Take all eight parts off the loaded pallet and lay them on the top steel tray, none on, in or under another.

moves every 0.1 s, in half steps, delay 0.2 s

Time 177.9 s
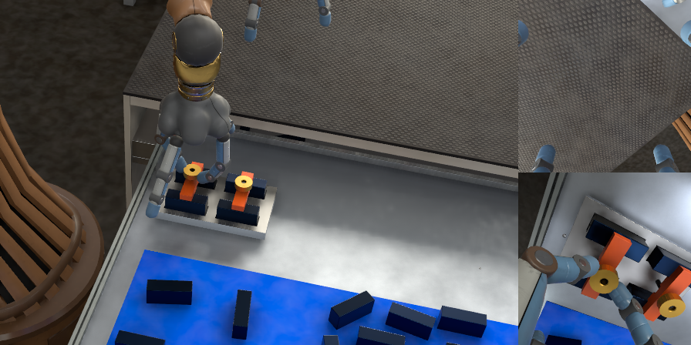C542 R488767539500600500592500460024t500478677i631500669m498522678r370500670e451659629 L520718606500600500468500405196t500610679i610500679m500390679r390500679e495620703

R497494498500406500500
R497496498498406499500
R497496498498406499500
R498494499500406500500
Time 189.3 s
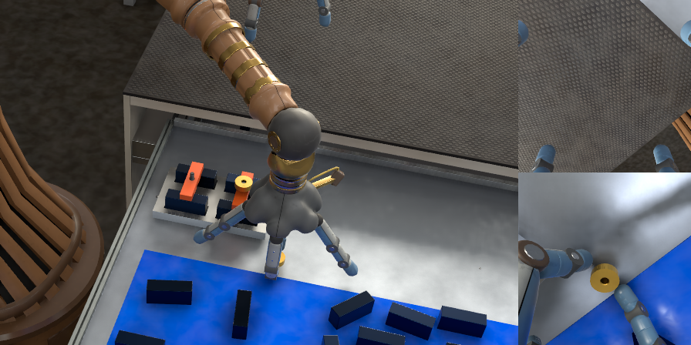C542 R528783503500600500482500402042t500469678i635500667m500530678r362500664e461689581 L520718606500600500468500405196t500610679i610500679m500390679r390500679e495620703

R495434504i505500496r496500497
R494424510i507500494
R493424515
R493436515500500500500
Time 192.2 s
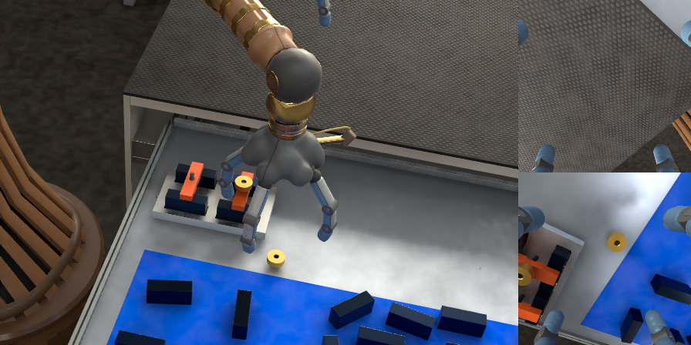C542 R525759508500600500449500414161t500408679i589500679m500589679r411500679e463675591 L520718606500600500468500405196t500610679i610500679m500390679r390500679e495620703

R492496509500566500500t500508500i489500500m500489500r511500500
R493496512500568500500t500508500i489500500m500488500r511500500
R492498514500568500500t500509500i489500500m500488500r511500500
R489498514500566500500t500509500i488500500m500488500r512500500
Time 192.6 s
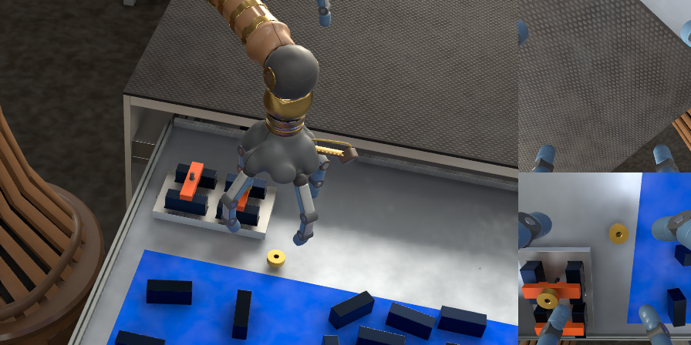C542 R524758510500600500414500449139t500417679i576500679m500575679r424500679e462674594 L520718606500600500468500405196t500610679i610500679m500390679r390500679e495620703

R487496513500566500500t500509500i488500500m500488500r512500500
R489496514500568500500t500509500i488500500m500488500r512500500
R491498515500568500500t500511500i487500500m500488500r512500500
R489498514500568500500t500512500i487500500m500487500r513500500
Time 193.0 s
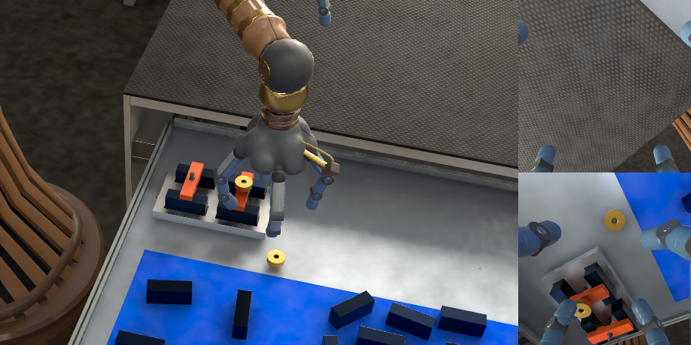C542 R523758513500600500400500499113t500428679i562500679m500561679r438500679e462673597 L520718606500600500468500405196t500610679i610500679m500390679r390500679e495620703

R489498514500568500500t500512500i487500500m500487500r513500500
R489496514500568500500t500512500i487500500m500487500r513500500e498506508
R490496513500566500500t500512500i487500500m500487500r513500500
R490498513500566500500t500513500i487500500m500488500r513500500
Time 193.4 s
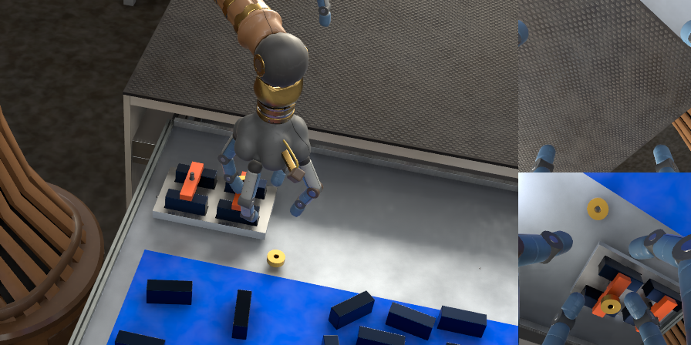C542 R521758517500600500413500549084t500443679i547500679m500546679r453500679e461672601 L520718606500600500468500405196t500610679i610500679m500390679r390500679e495620703

R491498515500568500500t500513499i493500499m500494499r506500499
R491496515500568500500t500513499i494500499m500495499r506500499
R490496513500568500500t500506500i497500499m500498499r502500499
R490498513502568501500t500506497i484500494m500485494r516500494
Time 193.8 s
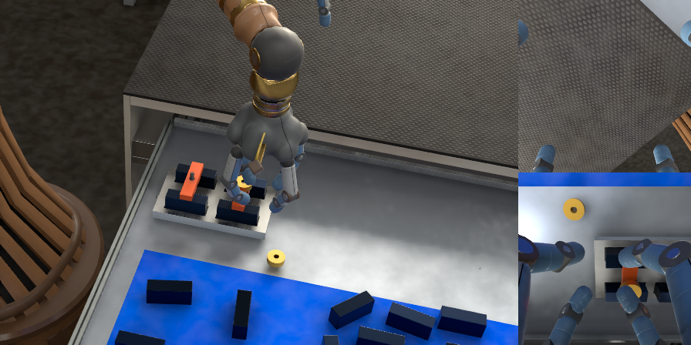C542 R519758520500600500449500586055t500459679i534500679m500534679r466500679e460672605 L520718606500600500468500405196t500610679i610500679m500390679r390500679e495620703

R491498515502568501500t500501500i499500500m500499500r501500500
R489498514500568500500t500503501
R488496512500568500500t500501502i507500503
R490496513500568500500i501500501m500501501r499500501
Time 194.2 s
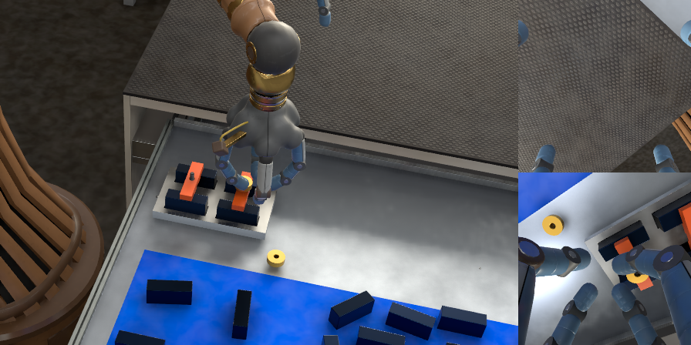C542 R518757523500600500499500600042t500466677i526500677m500527677r473500677e459670608 L520718606500600500468500405196t500610679i610500679m500390679r390500679e495620703

R489496514500566500500t500512494i482500491m500482491r518500491
R489498514500566500500t500502500i501500500m500501500r499500500
R489498514502568501500t500499501m500505502r495500502e498506503
R489498514502568501500
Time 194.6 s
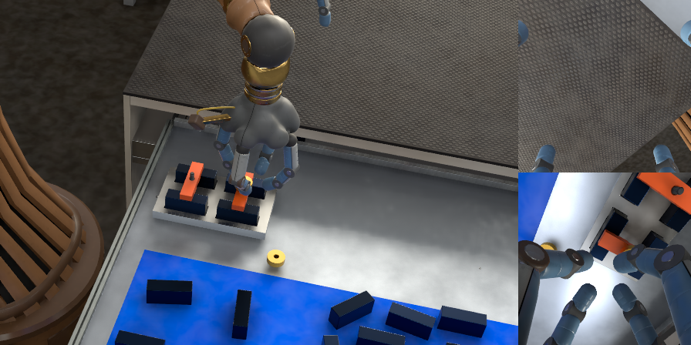C542 R515757526500600500549500587030t500473676i522500675m500522675r478500675e458669612 L520718606500600500468500405196t500610679i610500679m500390679r390500679e495620703

R490498513500568500500
R490498513500568500500
R490498513500568500500
R490498513500568500500
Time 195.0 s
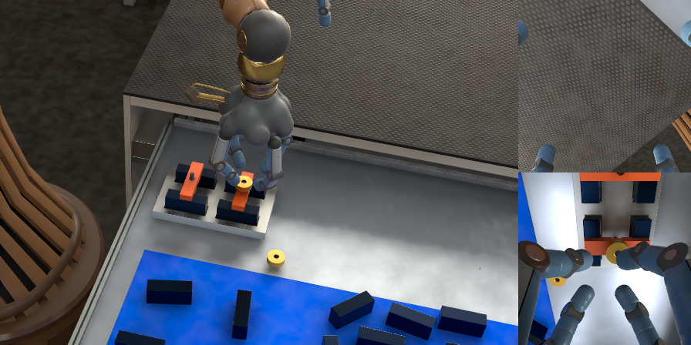C542 R514757530500600500586500551043t500469679i531500679m500531679r469500679e457669616 L520718606500600500468500405196t500610679i610500679m500390679r390500679e495620703

R490500513500568500500
R492502509501568498500
R493506507501568498500
R494508506502564501500
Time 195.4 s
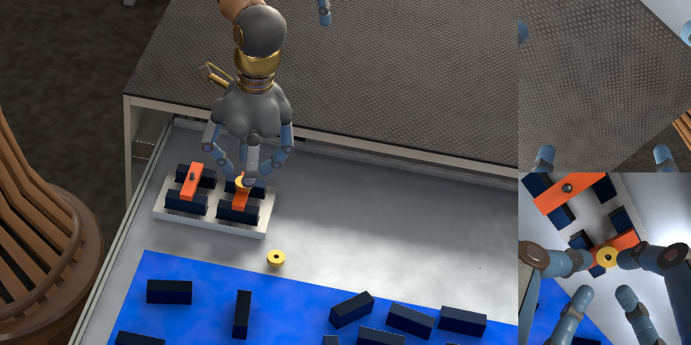C542 R512757533500600499600500501044t500469679i531500679m500532679r468500679e455667619 L520718606500600500468500405196t500610679i610500679m500390679r390500679e495620703

R495508504502560501500e502514492
R496506502500554500500
R497506501500548500500
R498504499500538500500
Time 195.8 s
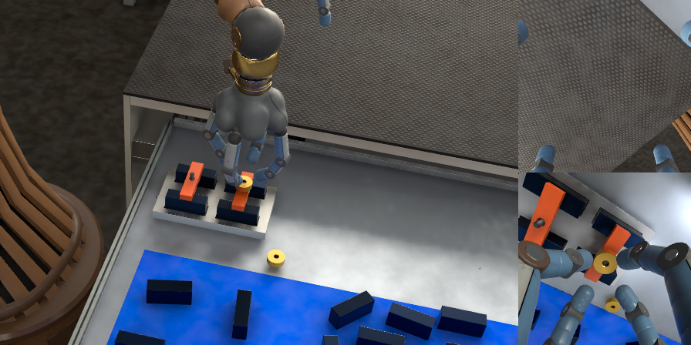C542 R511759534500600500589500454044t500469679i531500679m500532679r468500679e455668620 L520718606500600500468500405196t500610679i610500679m500390679r390500679e495619703

R497502498500530500500
R497502498501522498500
R497502498501514498500
hold
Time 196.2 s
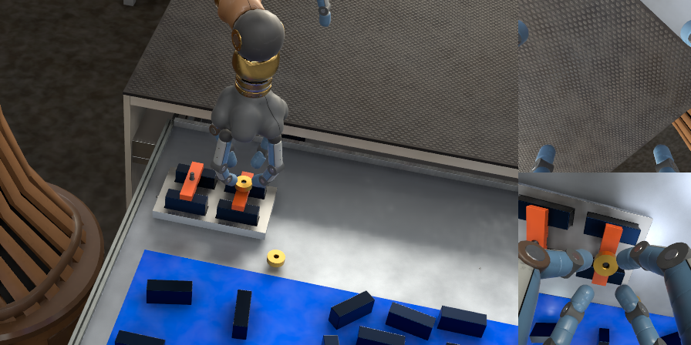C542 R512760534500600500573500432044t500469679i531500679m500532679r468500679e455668620 L520718606500600500468500405196t500610679i610500679m500390679r390500679e495619703

hold
hold
R497502501
R497508501500498500500
R497516501500496500500
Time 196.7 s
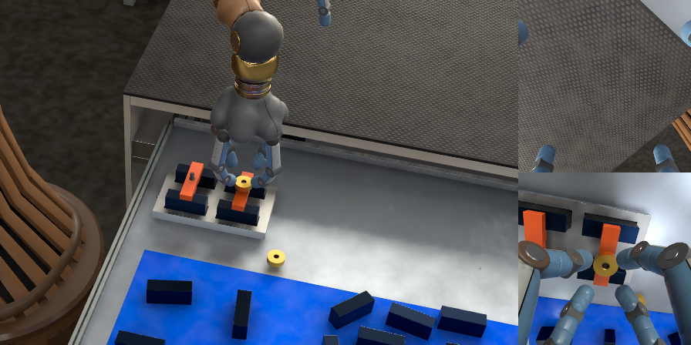C542 R512760534500600500570500429044t500469679i531500679m500532679r468500679e455668619 L520718606500600500468500405196t500610679i610500679m500390679r390500679e495619703

R497520501500496500500
R498522499500496500500
R498522499500496500500
R497518498498496499500
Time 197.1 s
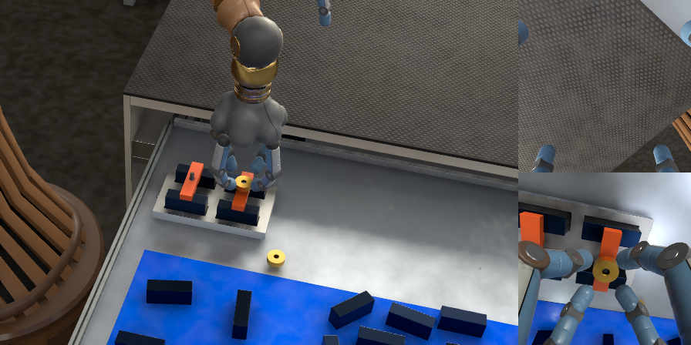C542 R512764535500600500572500430044t500469679i531500679m500532679r468500679e455670619 L520718606500600500468500405196t500610679i610500679m500390679r390500679e495619703

R496512500
R497504501501498498500
hold
R497498498500500500500
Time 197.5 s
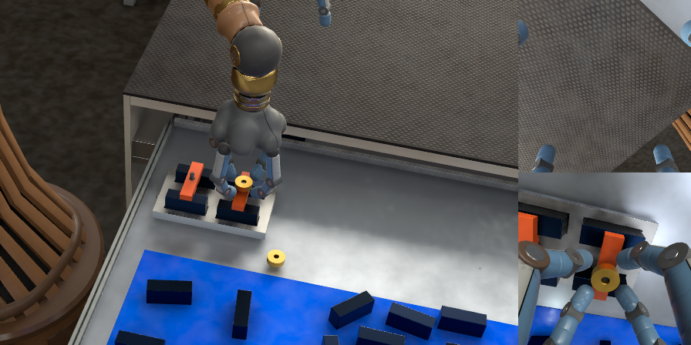C542 R512768534500600499573500432044t500469679i531500679m500532679r468500679e455672619 L520718606500600500468500405196t500610679i610500679m500390679r390500679e495619703

hold
Rt500502500i498500500m500498500r503500500
Rt500505500i496500500m500495500r505500500
hold
Rt500505500i495500500m500495500r505500500
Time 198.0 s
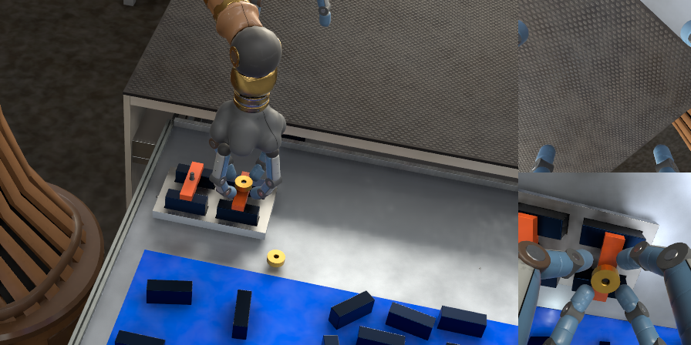C542 R512768534500600500574500432042t500470679i531500679m500531679r470500679e455672619 L520718606500600500468500405196t500610679i610500679m500390679r390500679e495619703

Rt500505500i495500500m500495500r505500500
Ri495500500
Rt500506497i490500495m500489495r511500495
Rt500511493i482500490m500480489r519500489
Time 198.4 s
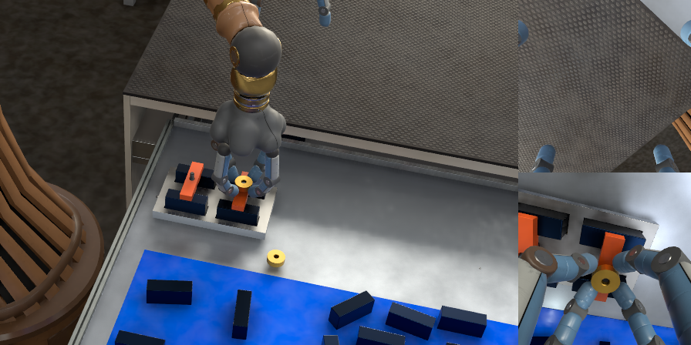C542 R512768534500600500574500432030t500476679i525500679m500526679r475500679e455672619 L520718606500600500468500405196t500610679i610500679m500390679r390500679e495619703

R497500501500498500500t500508495i488500493m500485492r514500492
R497498501500486500500t500506496i490500494m500487493r512500493
R497496501500470500500t500509495i485500491m500482490r517500491
R497496501500448500500t500514492i479500487m501477486r523501486
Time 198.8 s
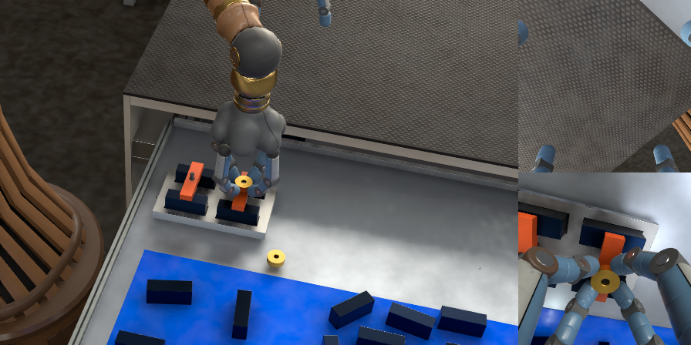C542 R512768534500600500575500434026t500478677i523500677m500524678r477500678e455673619 L520718606500600500468500405196t500610679i610500679m500390679r390500679e495619703

R496494500500430500500t500518489i473500483m501470481r529501481
R496494500500418500500t500521486i469500479m501466477r534501477
R497494501500412500500t500522486i468500478m501465476r534501476e502516492
R497494501500408500500t500522486i467499477m501464475r535501475
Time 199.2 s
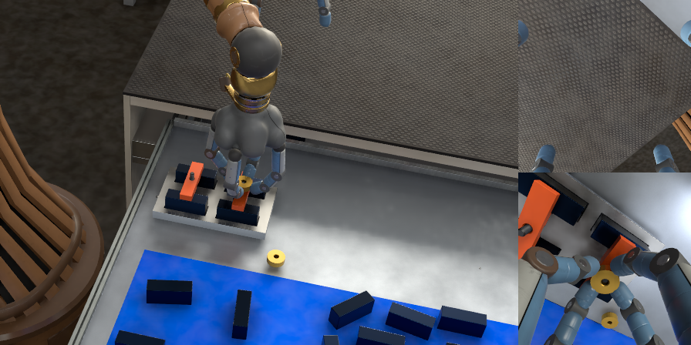C542 R512768534500600499596500471025t500479677i522500677m499523678r478499677e455673619 L520718606500600500468500405196t500610679i610500679m500390679r390500679e495619703

R497494501500406500500t500523485m501464474r536502474
R497494501502406501500i466499476
R497494501502408501500
R497494501500408500500m502463474r537502474
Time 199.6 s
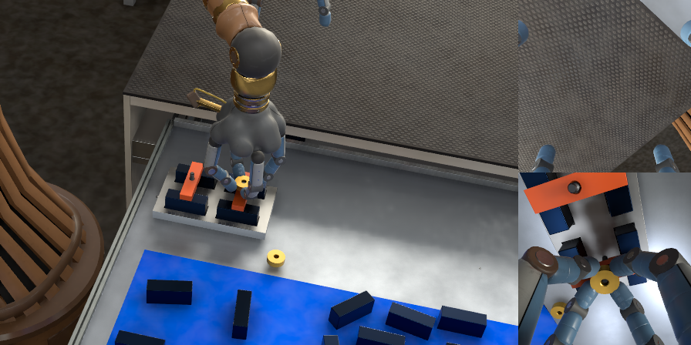C542 R512768534500600499592500540024t500479677i521500676m499523677r478499677e454675620 L520718606500600500468500405196t500610679i610500679m500390679r390500679e495620703

R497494501500406500500e499520494
R497494501500406500500
R497494501501408498500
R497494501501408498500
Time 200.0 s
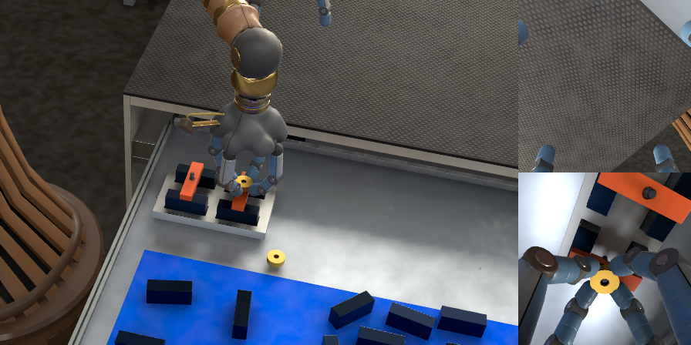C542 R512768534500600500552500585024t500479677i521500676m499522677r478499677e454678620 L520718606500600500468500405196t500610679i610500679m500390679r390500679e495620703

R497494501500404500500
R497494501500402500500
R497494501500404500500
R497494501500406500500
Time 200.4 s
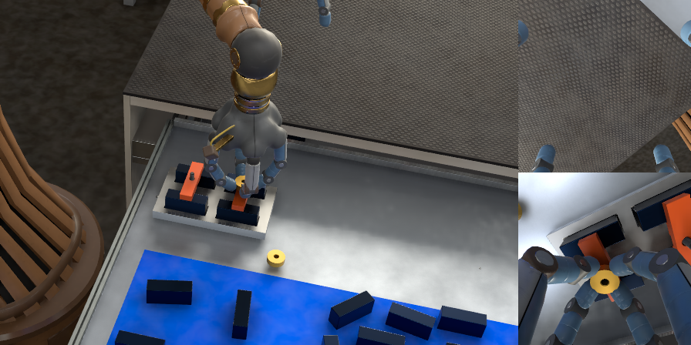C542 R512768534500600500474500597024t500479677i522499676m500522677r478499677e454680620 L520718606500600500468500405196t500610679i610500679m500390679r390500679e495620703

R496494500500406500500e499522494
R496494500500406500500
R496494500500404500500
R496494500500402500500
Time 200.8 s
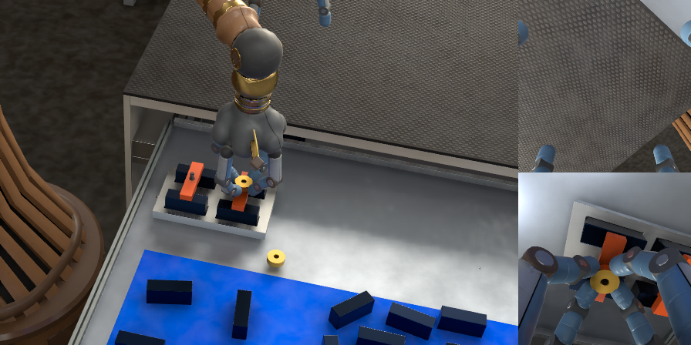C542 R512768534500600500422500563024t500479677i522499677m500522677r478499677e453683620 L520718606500600500468500405196t500610679i610500679m500390679r390500679e495620703

R496492500500404500500
R496494500500404500500e498522492
R496494500501404498500
R496492500501404498500
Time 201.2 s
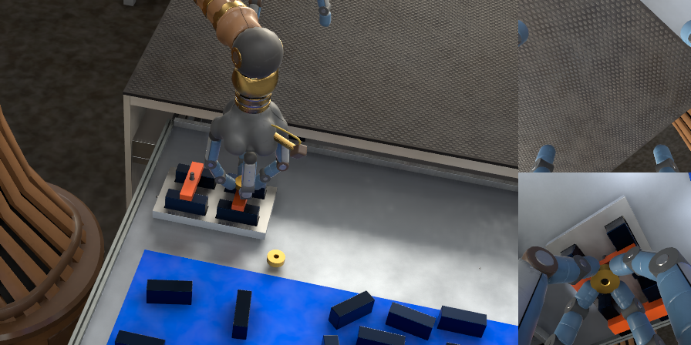C542 R512768534500600500401500485024t500479677i522499677m500522677r478500677e452686620 L520718606500600500468500405196t500610679i610500679m500390679r390500679e495620703

R496494500500402500500
R496494500500402500500m499464475
R496492500500406500500
R496492500500416500500e498522487
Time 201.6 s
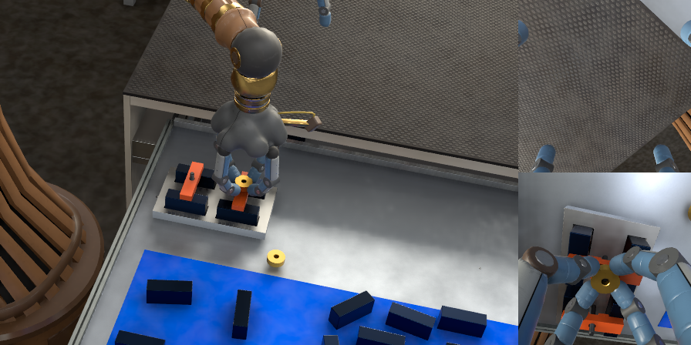C542 R512768534500600500437500422024t500479677i522499677m501522677r479500677e451691620 L520718606500600500468500405196t500610679i610500679m500390679r390500679e495620703

R497494498500428500500e497524486
R497494498500446500500
R496494500501464498500
R496494500500482500500
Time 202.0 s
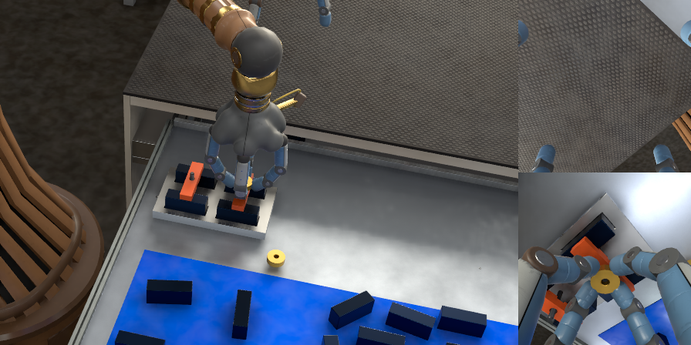C542 R512768534500600500488500401024t500479677i522499677m500522677r478500677e450696619 L520718606500600500468500405196t500610679i610500679m500390679r390500679e495620703

hold
hold
Rt500516491i477500486m500475485r524501485
Rt500504498i494500497m500494497r506500497
Rt500499500i501500500m500501500r499500500
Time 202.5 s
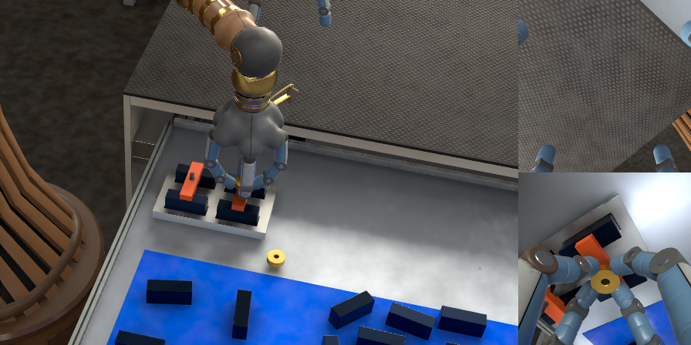C542 R512768534500600499505500400024t500479677i522499677m500523677r478500677e449697619 L520718606500600500468500405196t500610679i610500679m500390679r390500679e495620703

R497494498t500499500i501500500m500501500r499500500
Rt500498499i501500499m500501499r499500499
Rt500498499i501500499m500501499r498500499
hold
Rt500499500r499500500
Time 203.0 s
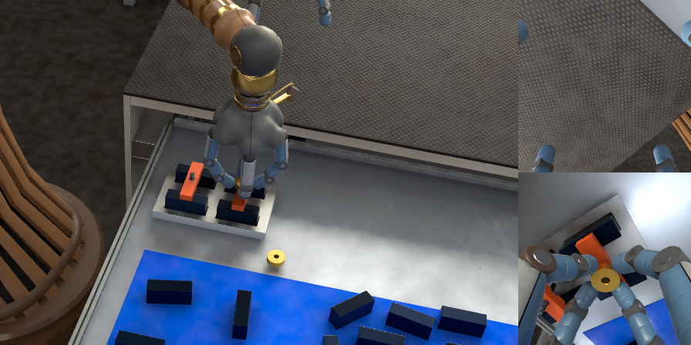C542 R512767534500600500504500400030t500476677i525500677m500525678r476500678e449697619 L520718606500600500468500405196t500610679i610500679m500390679r390500679e495620703

R497500498501504498500
R497500498501518498500
R496498500500536500500m500501500r499500500
R497498501500554500500
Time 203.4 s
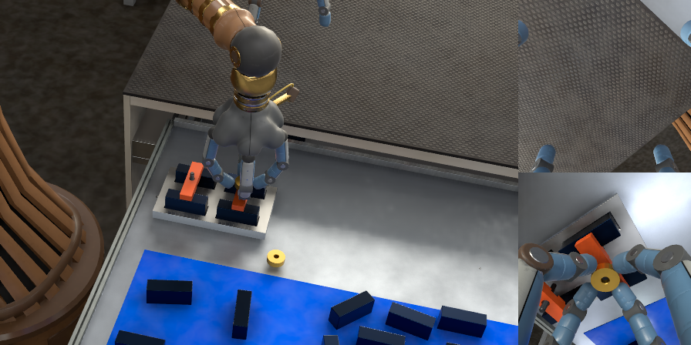C542 R512768534500600500501500400032t500475676i526499677m500526677r475500677e449697619 L520718606500600500468500405196t500610679i610500679m500390679r390500679e495620703

R498498499500570500500
R497498498500584500500
R497498498500594500500t500500501r499500501
R497500498500596500500t500498501i501500501m500501501
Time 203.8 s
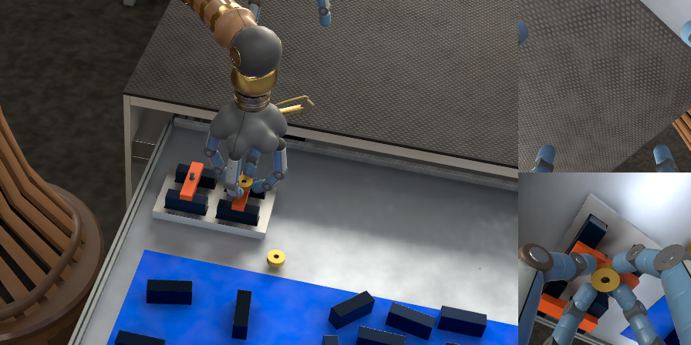C542 R512767534500600500457500410033t500475676i526499677m500527677r474500677e450694619 L520718606500600500468500405196t500610679i610500679m500390679r390500679e495620703

R498498499500596500500r499500501
R497498501500596500500
R498496499500596500500t500499501i501500501m500501501r499500501e506488494
R497498498500598500500t500498501i502500501r498500501
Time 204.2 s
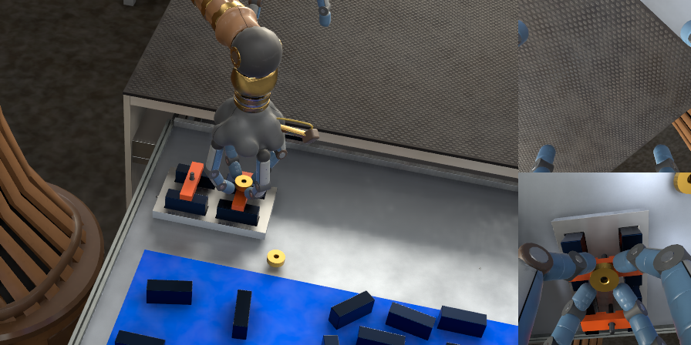C542 R512768534500600500408500462035t500473677i527499678m500528678r473500678e452688619 L520718606500600500468500405196t500610679i610500679m500390679r390500679e495620703

R496500500500598500500m500501500
R497498501500596500500
R497498501500596500500i501501500
R497498501500596500500t500499500
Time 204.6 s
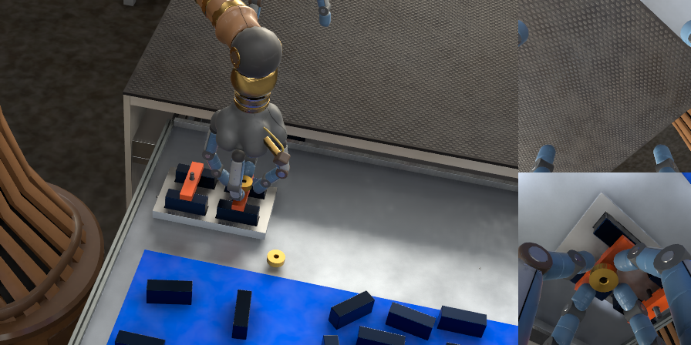C542 R512768534500600501406500535038t500471678i529499679m500529679r471500679e453685620 L520718606500600500468500405196t500610679i610500679m500390679r390500679e495620703

R498498499498596499500
R497498498500596500500e504494493
R496500500500594500500
R498498499500592500500
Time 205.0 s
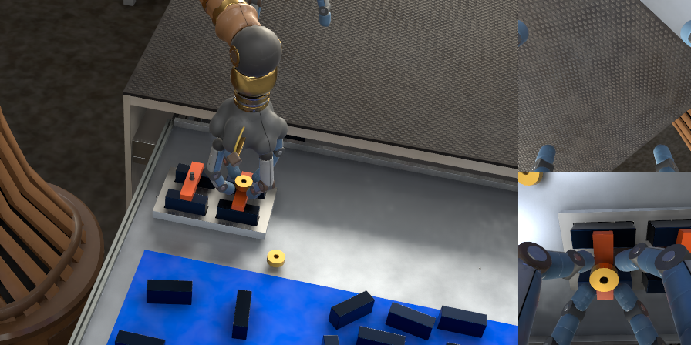C542 R512767534501600500446500584039t500470678i529500679m500529679r471500679e453680620 L520718606500600500468500405196t500610679i610500679m500390679r390500679e495620703

R498498499500590500500
R498498499500592500500
R498498499500592500500
R498498499500592500500
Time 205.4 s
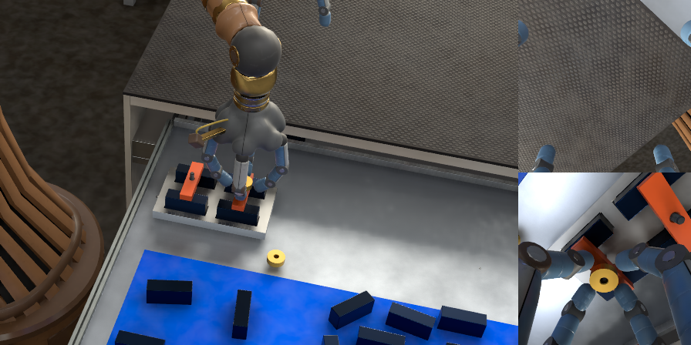C542 R512768534500600500523500597039t500470678i529500679m500529679r471500679e454678620 L520718606500600500468500405196t500610679i610500679m500390679r390500679e495620703

R497498498500592500500e505502489
R497498498500592500500
R496500500501592498500
R497500501501592498500
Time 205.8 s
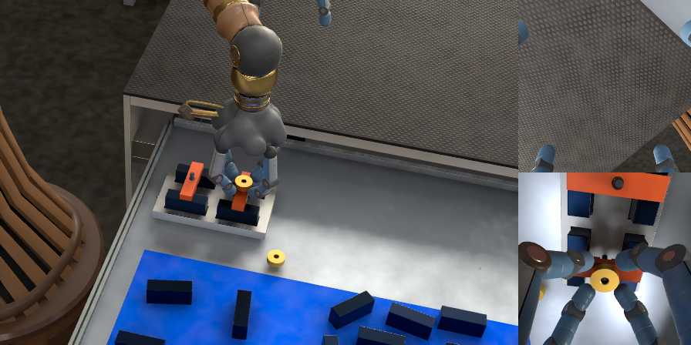C542 R512767534500600499575500566039t500470678i529500679m500529679r471500679e454676620 L520718606500600500468500405196t500610679i610500679m500390679r390500679e495620703

R498498499502592501500
R497498498502592501500
R497498498500588500500
R498498499500582500500
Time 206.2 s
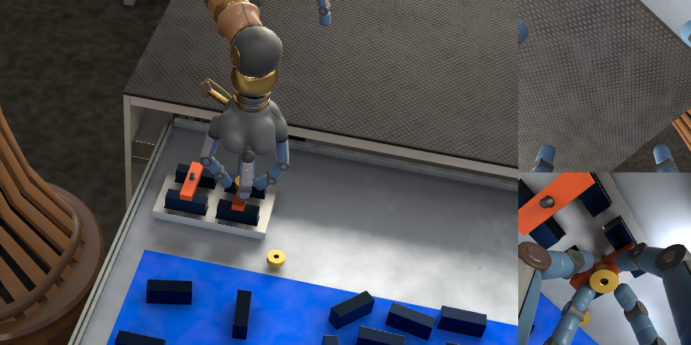C542 R512768534500600500600500493039t500470678i529500679m500529679r471500679e455674619 L520718606500600500468500405196t500610679i610500679m500390679r390500679e495620703

R497498501500568500500e501506494
R496498500500550500500
R496500500500532500500
hold
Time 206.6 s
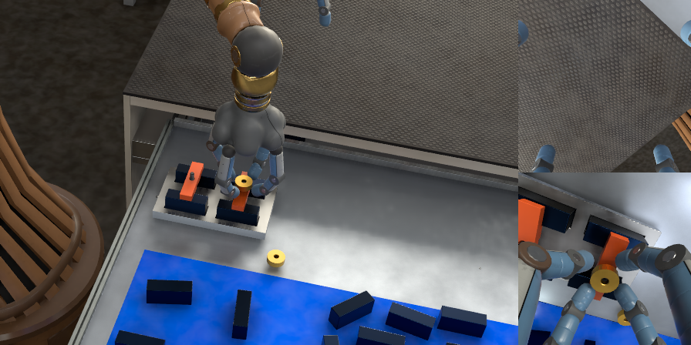C542 R512768534500600500583500444039t500470678i529500679m500529679r471500679e455673619 L520718606500600500468500405196t500610679i610500679m500390679r390500679e495620703

R497498498501502498500
hold
hold
Rt500504500i496500500m500496500r505500500
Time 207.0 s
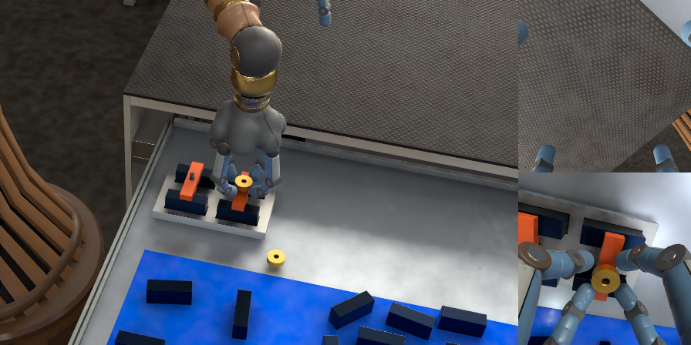C542 R512768534500600500574500432039t500470678i529500679m500529679r471500679e455672619 L520718606500600500468500405196t500610679i610500679m500390679r390500679e495620703

hold
Rt500504500i496500500m500496500r505500499
Rt500499500i499500500m500499500r501500499
Rt500506497i490500495m500489495r511500495
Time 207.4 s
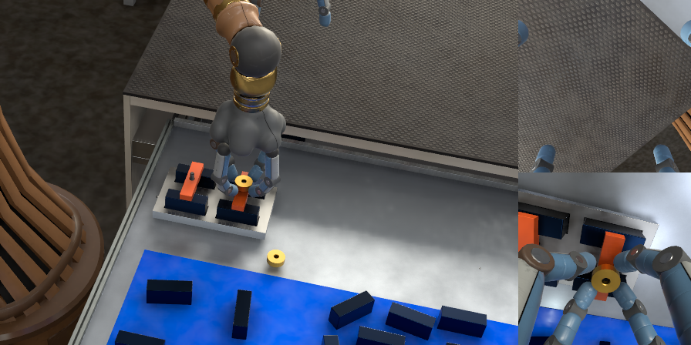C542 R512768534500600500574500432033t500474678i526500679m500527679r475500679e455672619 L520718606500600500468500405196t500610679i610500679m500390679r390500679e495620703

Rt500516491i476500486m500475486r524500486
Rt500525485i464500475m500462474r537500475
Rt500527482i459500469m500458468r542501468
R497496501500494500500t500525483r540502469
R497496501500480500500i460501470m500459469
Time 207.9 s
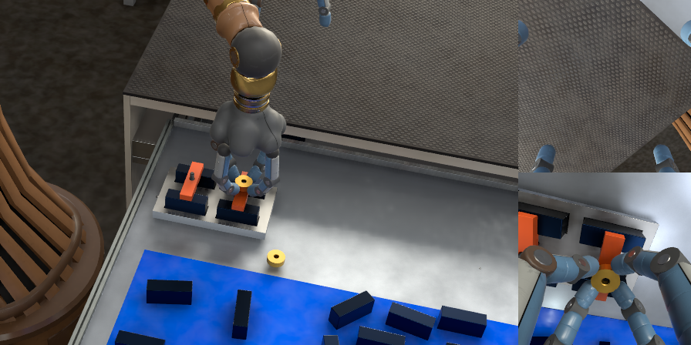C542 R512768534500600500574500432026t500478676i523500677m500523678r478499677e455672619 L520718606500600500468500405196t500610679i610500679m500390679r390500679e495620703

R497496501500460500500r539502470
R497496501500442500500t500525483r540502469
R498496499500426500500i459501469m502458468
R498496499500414500500
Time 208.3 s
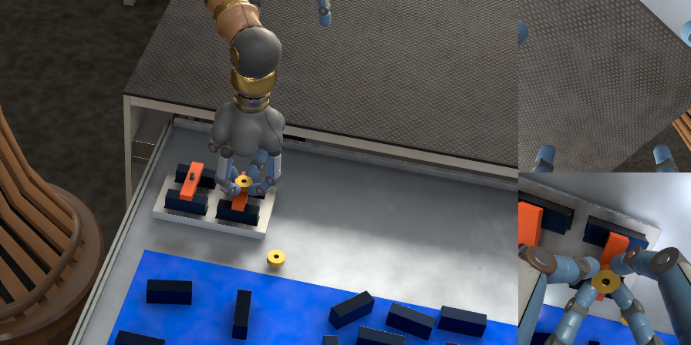C542 R512768534500600500581500441025t500479676i523499677m499523677r479499677e455673619 L520718606500600500468500405196t500610679i610500679m500390679r390500679e495620703

R497496501500408500500
R497496501500408500500e501514494
R497494501500408500500
R497494501500406500500
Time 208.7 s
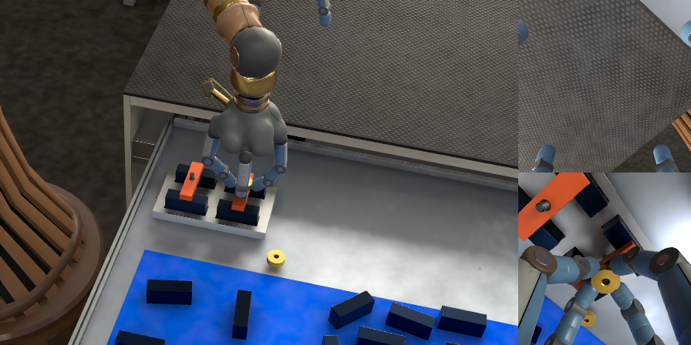C542 R512768534500600500600500504025t500479676i522499677m499523677r479499677e455674619 L520718606500600500468500405196t500610679i610500679m500390679r390500679e495620703

R496496502500406500500i460502469r541503468
R496496502500408500500e501514494
R496494502500408500500
R496494502500406500500
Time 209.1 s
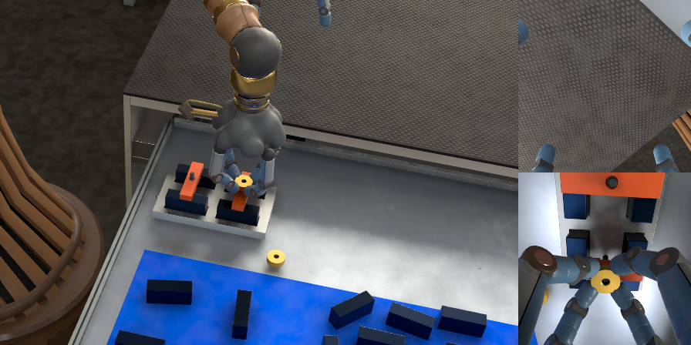C542 R512768534500600500574500568025t500479676i522499677m499523677r479499677e454676619 L520718606500600500468500405196t500610679i610500679m500390679r390500679e495620703

R496494502500406500500e500518493
R496494502500408500500
R496494502500408500500
R496494502500406500500
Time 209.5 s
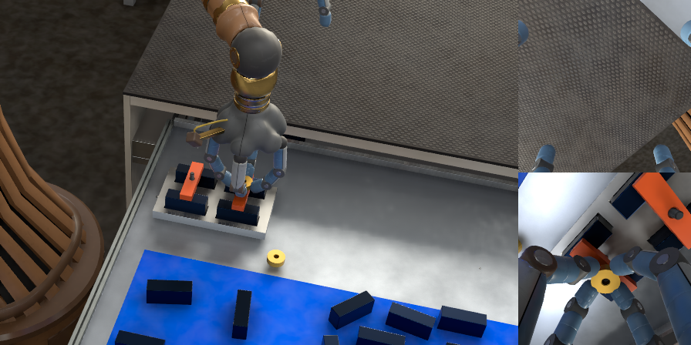C542 R512768534501600500512500599025t500479676i522499677m499523677r479499677e454678620 L520718606500600500468500405196t500610679i610500679m500390679r390500679e495620703

R494494501500406500500
R494494501500406500500i460503469m503458467r541504468
R494494501500406500500e499520494
R494494501500404500500
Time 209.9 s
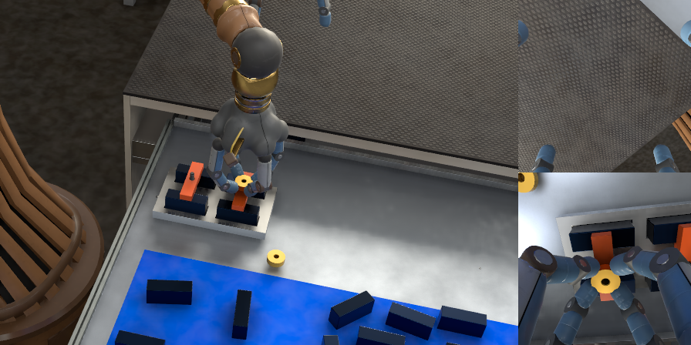C542 R512768534500600500445500583025t500479676i522499677m500523677r479499677e454681620 L520718606500600500468500405196t500610679i610500679m500390679r390500679e495620703

R494494501500404500500
R494494501500404500500
R494494499500402500500i458505468m499458468r541500468
R494494499500402500500e498522492
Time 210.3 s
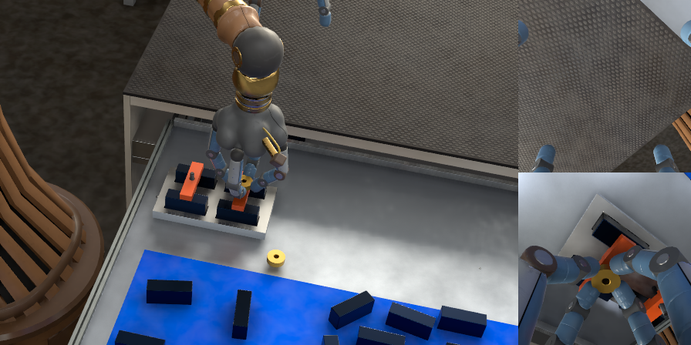C542 R513768534500600500403500526024t500479676i523498677m503523677r479501677e453684620 L520718606500600500468500405196t500610679i610500679m500390679r390500679e495620703

R495494497501402498500i458507468m495458468r540498469
R495494497501404498500
R495494497500404500500i458508468r540497469
R497494498500404500500e497524489
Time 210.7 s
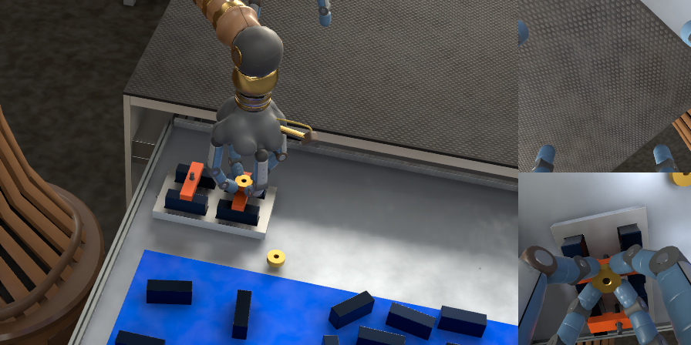C542 R512768535500600500412500453024t500479675i523498677m504523677r480503676e452688620 L520718606500600500468500405196t500610679i610500679m500390679r390500679e495620703

R497494498500408500500
R497494498500416500500
R497494498500432500500
R497494498500452500500
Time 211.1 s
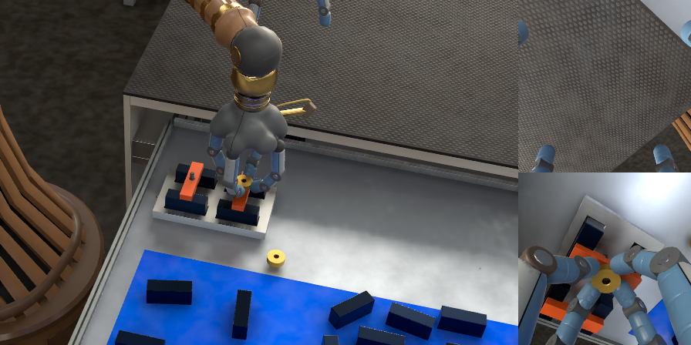C542 R512768535500600500465500406024t500479675i523499677m503523677r479501677e450693620 L520718606500600500468500405196t500610679i610500679m500390679r390500679e495620703

R497494498501472498500t500524484i459507468m496458468r540497468
R497494498501488498500
hold
hold
